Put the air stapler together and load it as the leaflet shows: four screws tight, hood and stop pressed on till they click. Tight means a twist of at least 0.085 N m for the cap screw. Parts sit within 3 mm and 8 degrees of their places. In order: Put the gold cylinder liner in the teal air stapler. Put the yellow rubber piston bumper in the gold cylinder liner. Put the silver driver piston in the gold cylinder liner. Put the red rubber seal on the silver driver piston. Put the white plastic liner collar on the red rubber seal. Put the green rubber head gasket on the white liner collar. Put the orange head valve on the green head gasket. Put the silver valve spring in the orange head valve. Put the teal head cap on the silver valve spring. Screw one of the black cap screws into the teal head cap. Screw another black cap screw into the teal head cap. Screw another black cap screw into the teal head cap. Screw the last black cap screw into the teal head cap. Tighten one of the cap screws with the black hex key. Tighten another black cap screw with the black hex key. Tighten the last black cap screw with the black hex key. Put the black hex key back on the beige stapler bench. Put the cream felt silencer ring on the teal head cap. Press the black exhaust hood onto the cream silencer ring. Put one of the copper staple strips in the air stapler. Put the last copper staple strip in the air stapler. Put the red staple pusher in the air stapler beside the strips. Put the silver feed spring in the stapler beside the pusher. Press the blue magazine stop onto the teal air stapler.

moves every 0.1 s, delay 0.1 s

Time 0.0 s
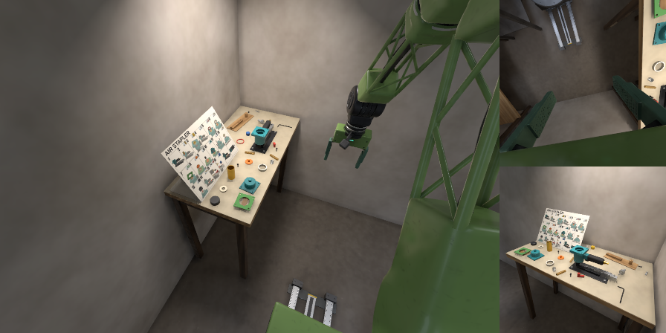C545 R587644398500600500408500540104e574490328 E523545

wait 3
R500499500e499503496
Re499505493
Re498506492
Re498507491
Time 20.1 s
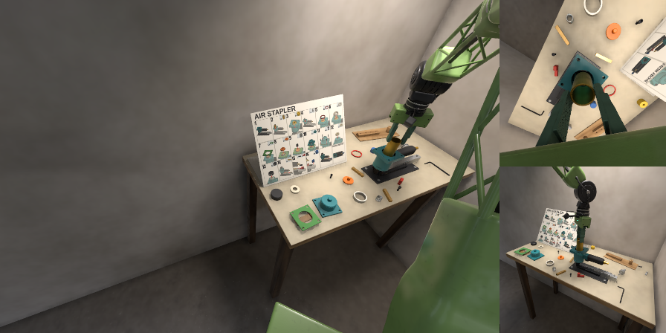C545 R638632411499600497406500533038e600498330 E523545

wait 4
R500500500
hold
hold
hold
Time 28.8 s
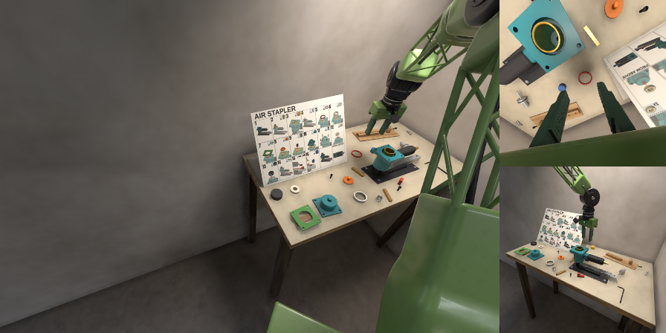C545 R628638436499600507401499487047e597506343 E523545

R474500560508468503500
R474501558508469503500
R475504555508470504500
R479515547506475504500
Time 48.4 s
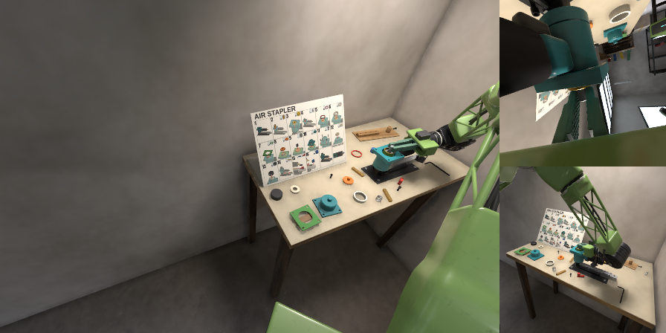C545 R634637411402520495505500400013e645542351 E523545

hold
R500500500500500500514
R500500500500500500507
hold
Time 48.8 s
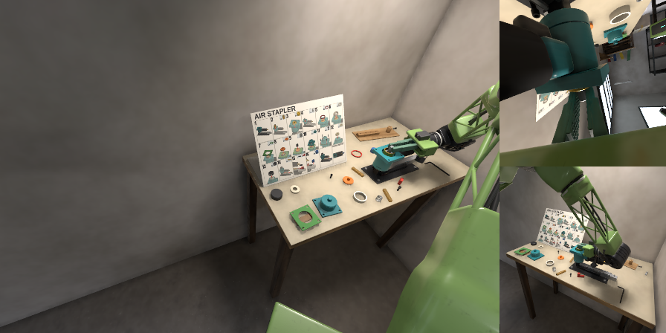C545 R634637411402521495505500400020e646542351 E523545

hold
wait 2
R500495500
R499490500500500499500
R498485503500500496500
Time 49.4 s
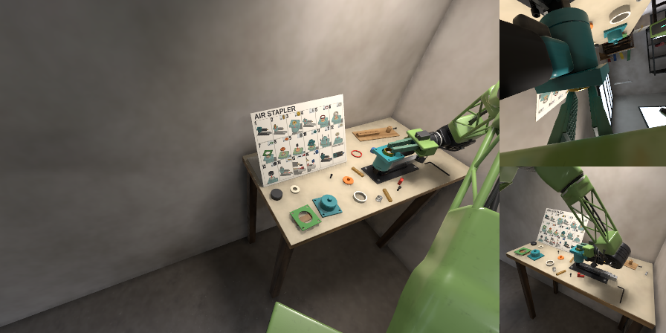C545 R634637411402520495505500400020e645541350 E523545

R497485508501501491487
R495494516501503482500
R494506523501505473500
R493514527500505468500
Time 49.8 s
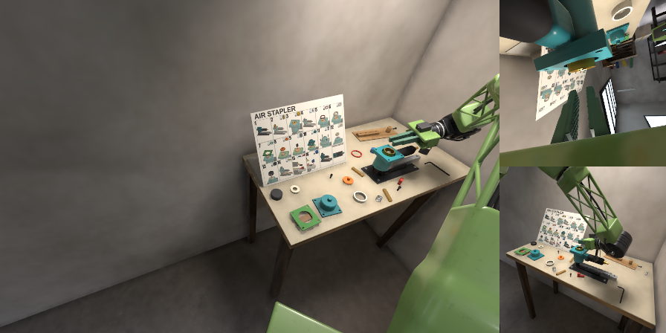C545 R632632414406534497503500400009e640533348 E523545

R494518528500505466500
R495525528499505465500
R496531528499506465500
R497540528498506465500
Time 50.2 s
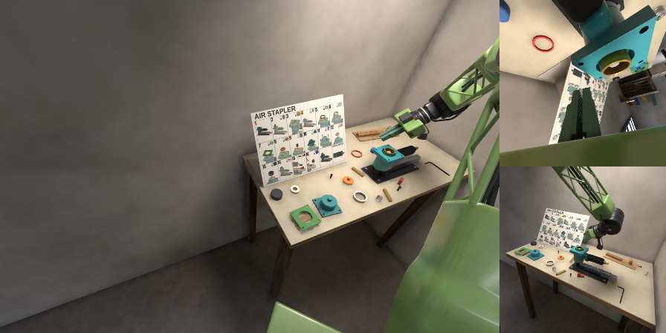C545 R630640426432573502496499400004e625522347 E523545

R499547527498505465500
R499549525497505467500
R499545523497505470500
R499533518498504476500
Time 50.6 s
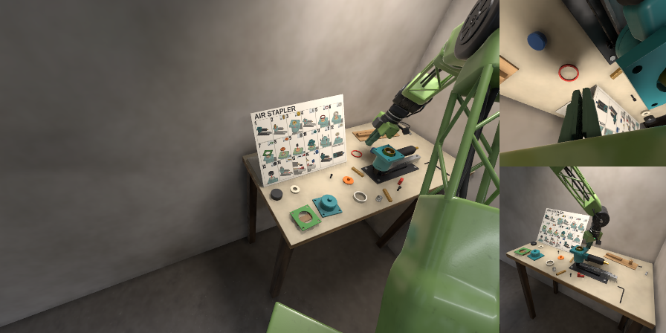C545 R629658437474597502488499401004e609522355 E523545

R499523513499502483500
R500512506500501491500
hold
hold
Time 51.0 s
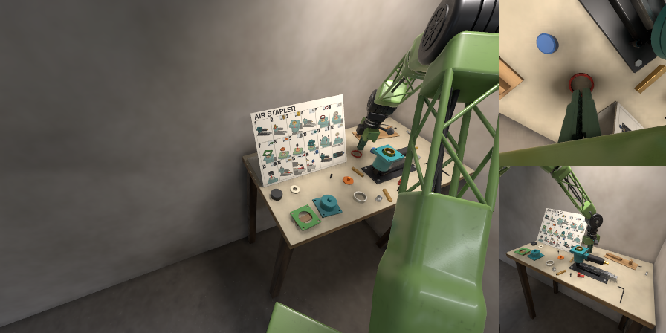C545 R629669443499600500485500401004e601527363 E523545

hold
R500501500499500499500
hold
R500500500500500500500
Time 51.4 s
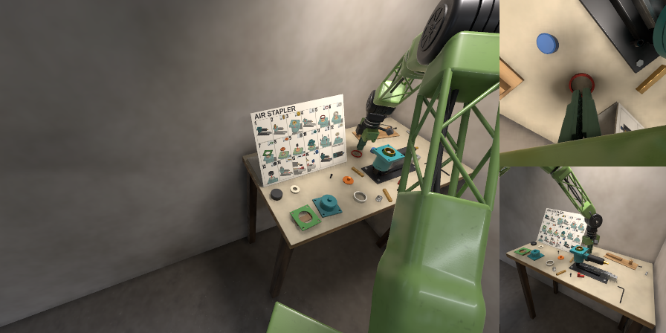C545 R629669443500600500484500401004e600527363 E523545

hold
hold
R500504500
R500509501
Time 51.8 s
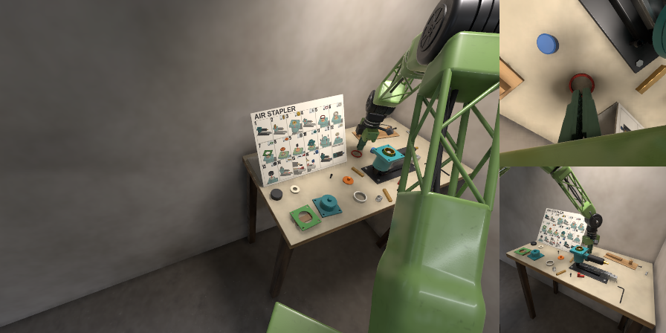C545 R629669443500600500484500401004e601527363 E523545

R500515501
R500518502
R500516501
R500510501
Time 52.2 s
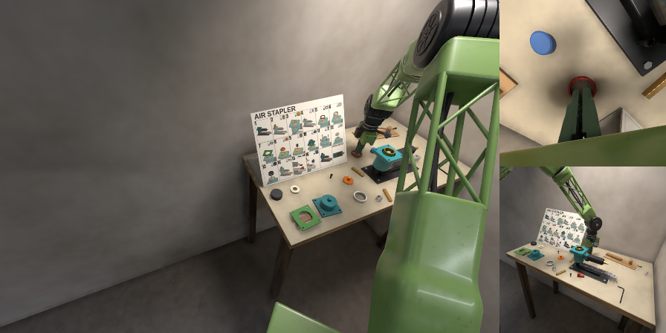C545 R629675443500600500484500401004e602531366 E523545

R500503500
R500501500
hold
hold
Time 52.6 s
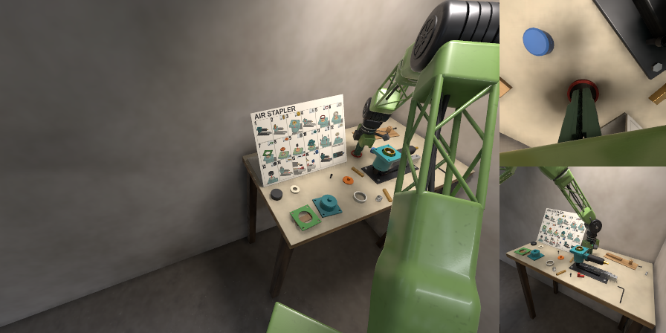C545 R629677443500600500484500401004e602532367 E523545

R500500500500500500513
hold
hold
hold
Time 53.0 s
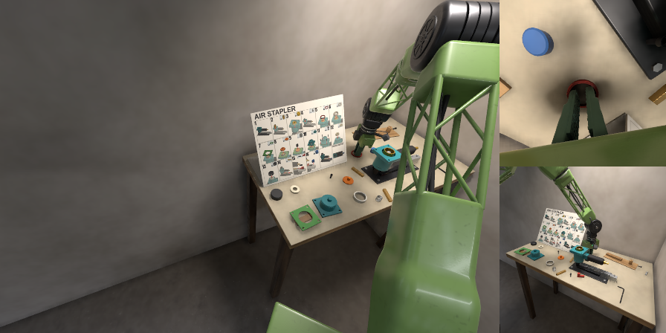C545 R629677443500600500484500401015e602532367 E523545

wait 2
R500495500
R500488499
R502476494
R504465489
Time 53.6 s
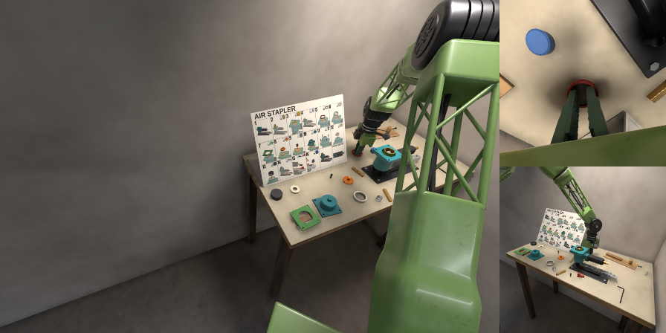C545 R629675443500600500484500401015e601530366 E523545

R506455482
R507451476
R508451472
R509454469
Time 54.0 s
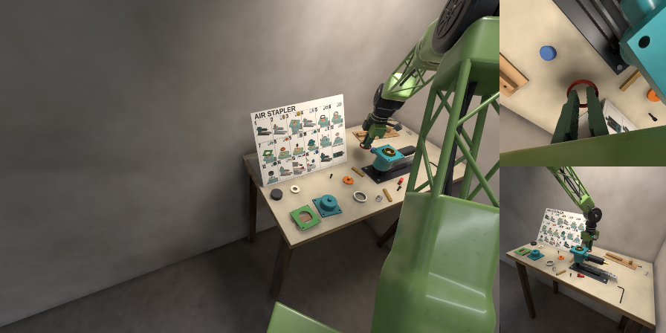C545 R631657436500600501484501401015e600518354 E523545

R512463463
R513475457
R512490459
R510500467
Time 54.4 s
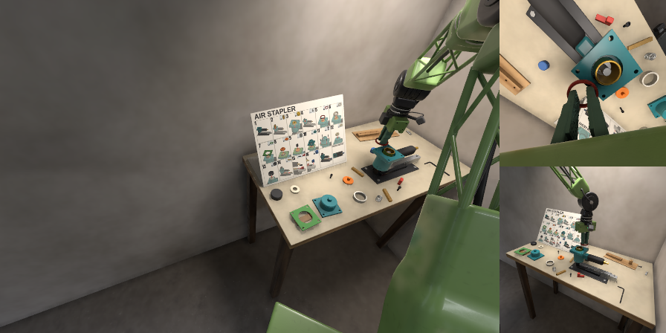C545 R636641421500600501484501401015e600504339 E523545

R506505480
R503505491
hold
hold
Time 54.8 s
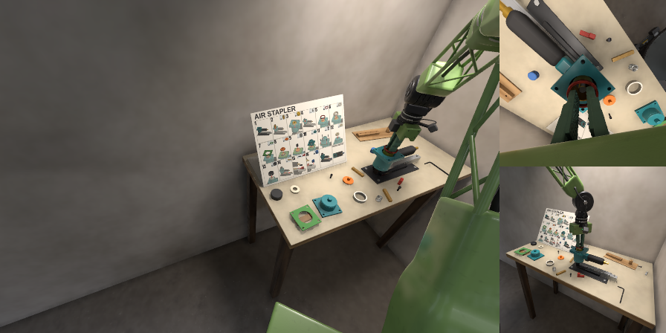C545 R639642411500600501484501401015e602501334 E523545

hold
hold
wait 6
R500500501
hold
